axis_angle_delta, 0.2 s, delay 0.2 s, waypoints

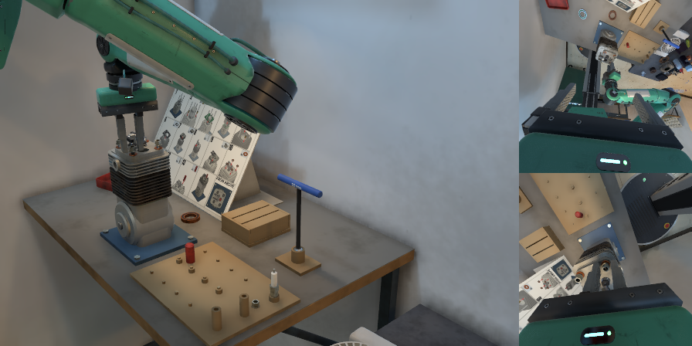R 357 -123 237, 0 0 -100, -87 49 0, 21. L 603 -61 558, -55 -7 -83, -1 -100 9, 110. Base. Camera -347 -987 610, 74 56 -38, 60 -80 -1

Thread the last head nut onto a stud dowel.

right position: 0.0 -0.1 1.9; rotation: 0.85 0.03 -0.53 0.5
left position: 0.0 0.0 0.0; rotation: 0.77 0.63 -0.08 0.2
base: 0.1 0.0 0.0
